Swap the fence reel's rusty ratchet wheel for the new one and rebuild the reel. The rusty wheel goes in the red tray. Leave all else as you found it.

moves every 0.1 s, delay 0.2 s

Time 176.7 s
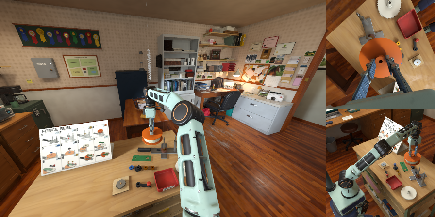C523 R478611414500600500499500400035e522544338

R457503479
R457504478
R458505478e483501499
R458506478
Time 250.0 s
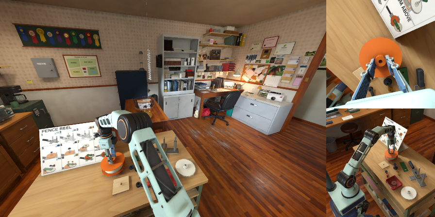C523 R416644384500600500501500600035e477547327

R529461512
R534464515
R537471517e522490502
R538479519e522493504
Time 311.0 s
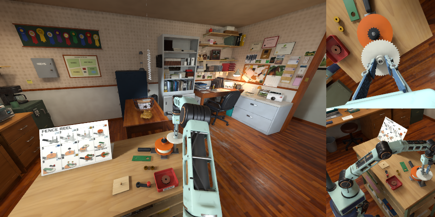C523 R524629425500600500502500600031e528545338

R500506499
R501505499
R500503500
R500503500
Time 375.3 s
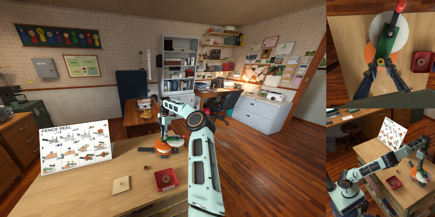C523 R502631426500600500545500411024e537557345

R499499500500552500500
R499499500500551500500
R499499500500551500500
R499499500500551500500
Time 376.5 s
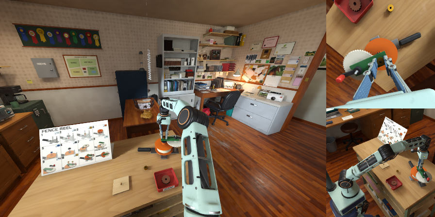C523 R502632425500600500407500536024e526550342

R500499501500551500500e495497498
R501500500500551500500e495497498
R501499500500551500500e493497498
R501499500500552500500e492497498
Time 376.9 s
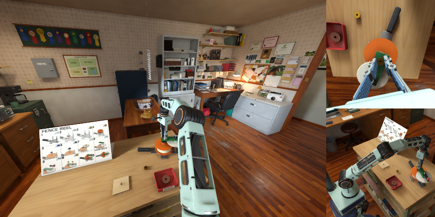C523 R502632425500600500450500586024e524549342

R501500500500551500500e492497498
R501500500500551499500e491497498
R501500500500551499500e491498498
R501500500500548499500
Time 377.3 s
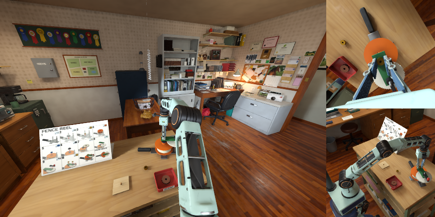C523 R502632425499600500524500597024e520547341

R501499500500530499500
R501499499500511499500
hold
hold
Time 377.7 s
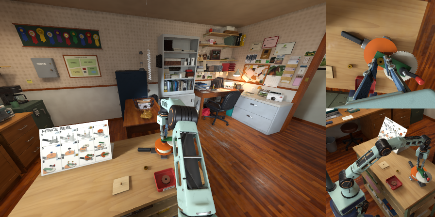C523 R502632426500600500577500564024e517547340

R501499500500499500514
hold
R500499500
R499501499500500499500
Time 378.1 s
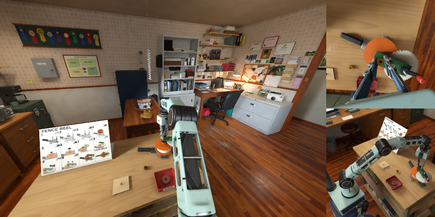C523 R502632426499600500578500563030e517547340

R499501499
hold
R500499500500496500500
R500499500500479500500
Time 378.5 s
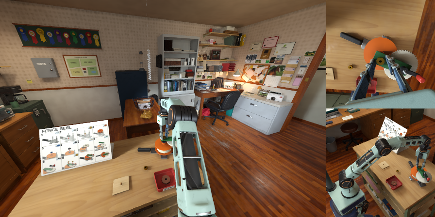C523 R502632425500600500578500563038e517546340

R500499500500460500500
R501501500500450500500
R500501500500449500500
R500501500500449500500e512504503
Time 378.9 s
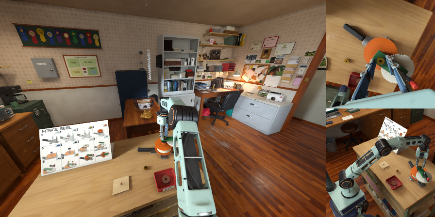C523 R502631425500600500555500584038e518546340

R500500500499449500500
R501500500499449500500
R500500500500448500500
R499500499500449500500
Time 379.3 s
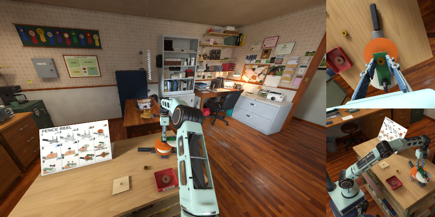C523 R502632425500600500482500598038e522548341

R500500500500449500500
R500500500500449500500e511505502
R500500500500449500500e512505503
R501500500500449500500
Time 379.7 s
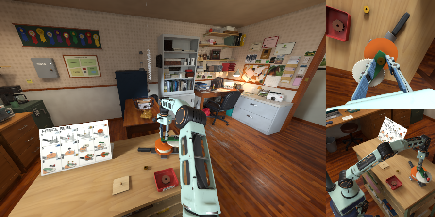C523 R502631425500600500418500558038e526549342

R500500500500448500500
R500500500499449500500
R500500500500449500500
R500500500500449500500
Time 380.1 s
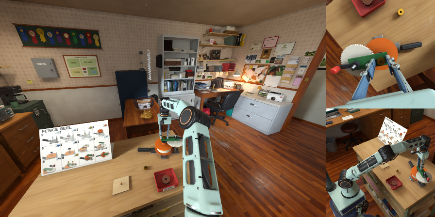C523 R502632425500600500401500484038e530551342

R500500500500450500500e508508503
R500500500500449500500e509508503
R500500500500449500500e508506502
R500500499500449500500e506506503
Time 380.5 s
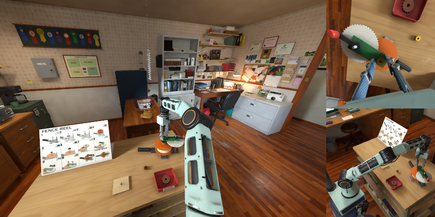C523 R502631425500600500440500420038e533553343

R500501500500449500500e506507503
R500500501500449500500e505506503
R500500500500449500500e505506503
R500501500500449500500e506506502
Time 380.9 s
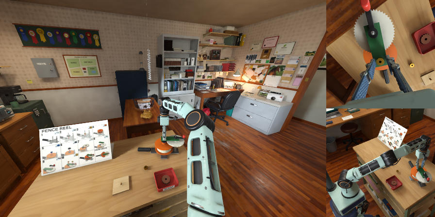C523 R502631425500600500521500402038e536556345

R500501500500449500500e505506502
R500500500500449500500e505506502
R500500500500450500500e505507502
R500499501500449500500e505507502
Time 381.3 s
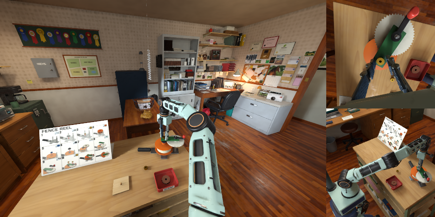C523 R502632425500600500583500445038e539559346

R500500500500452500500e504506502
R500500500500470500500
hold
hold
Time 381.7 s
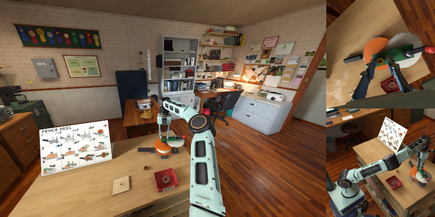C523 R502632425500600500599500512038e540562346

hold
R500500500500500500476
hold
hold
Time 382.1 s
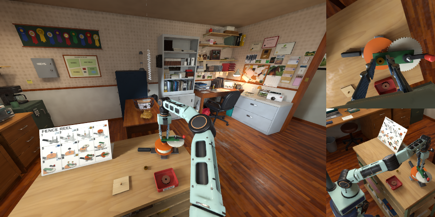C523 R502632425500600500599500516038e540562346

hold
hold
R500500500
hold
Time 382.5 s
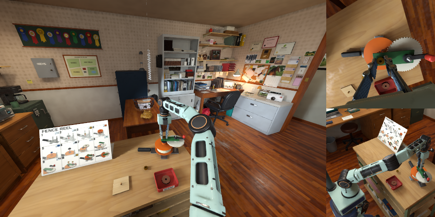C523 R502632425500600500599500516026e540562346

hold
R500500500500521500500
R500500500500543500500
R501500500500551500500
R501500500500551500500e496495498
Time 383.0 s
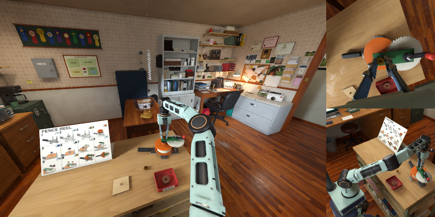C523 R502632425500600500600500495025e539561346

R501500500500551500500e497496498
R501500500500551500500e496495498
R501500500500551500500e495494498
R501500500500551500500e495493498
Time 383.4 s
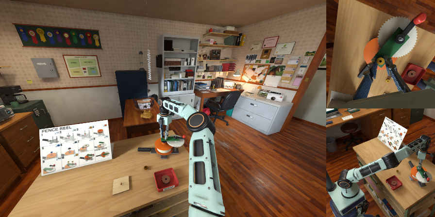C523 R502631425500600500575500434025e538558345

R501500500500551500500e495493498
R501500500500551499500e494494498
R501500500500551499500
R501500500500551500500
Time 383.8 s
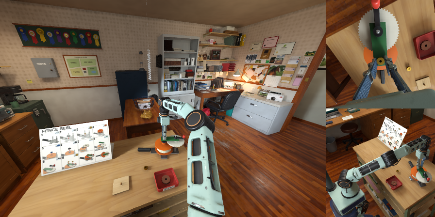C523 R502632426499600500508500400025e536556344

R501500500500551500500
R501500500500552500500
R501500500499552500500
R501501499499551500500e494498499
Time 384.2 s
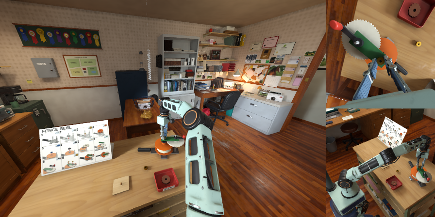C523 R502632426500600500437500423025e533553343

R500501500500550500500e495498499
R500501500500551500500e493497499
R500501500500552500500e492496499
R500501500500552500500e492495499
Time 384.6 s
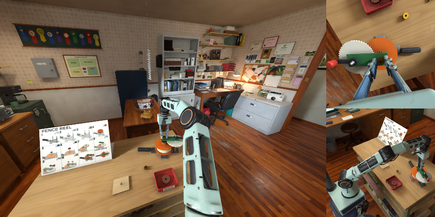C523 R502631426500600500401500488025e530551343

R500501500499551500500
R500501499500551500500
R500501499500551500500
R500501500500551500500
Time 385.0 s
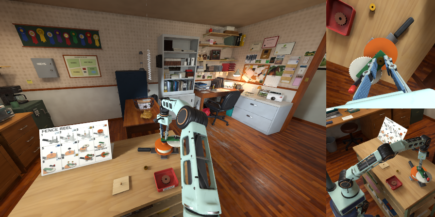C523 R502632426500600500427500569025e525549342

R499501500500550500500
R499501500500548500500e493499499
R499501500500530500500e497500500
R500501500500510500500
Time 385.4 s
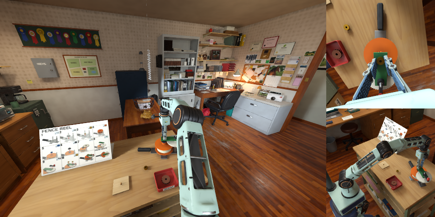C523 R502632426500600500494500600025e521548341

hold
hold
R499501500500521500500
R500501500500539500500
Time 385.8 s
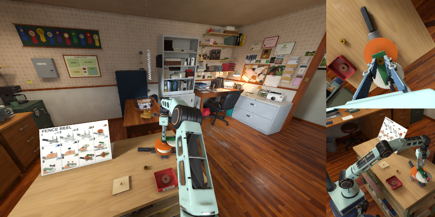C523 R502632425500600500512500599025e521547341

R500500500500530500500
hold
hold
hold
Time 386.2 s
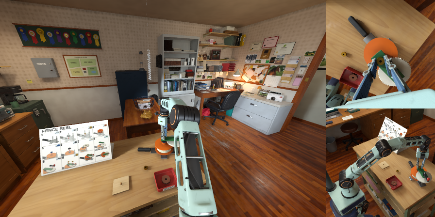C523 R502632425500600500547500588025e519547340

R500500500500521500500
R500500500499539500500
R500500500499530500500
hold
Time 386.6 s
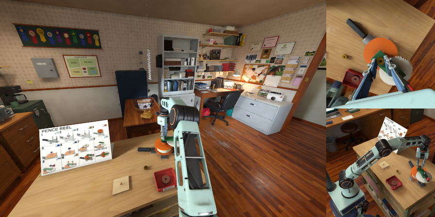C523 R502632425500600500566500576025e517546340

hold
R500500500500500500500
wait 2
R500500500500500500514
R500500500500500500512
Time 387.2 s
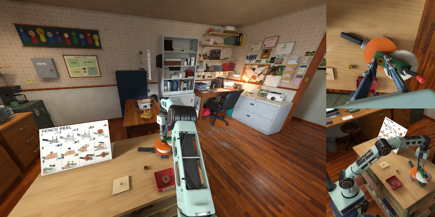C523 R502632425500600500578500563025e516546340

hold
hold
hold
hold
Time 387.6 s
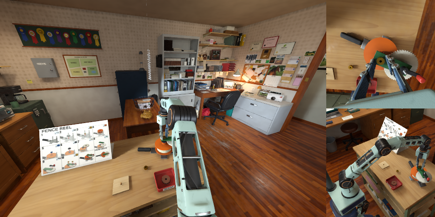C523 R502632425500600500578500563038e516546340

R500500500500496500500
R500500500500479500500e507501501
R500500500500460500500e511502502
R501500500500450500500
R500500500500449500500
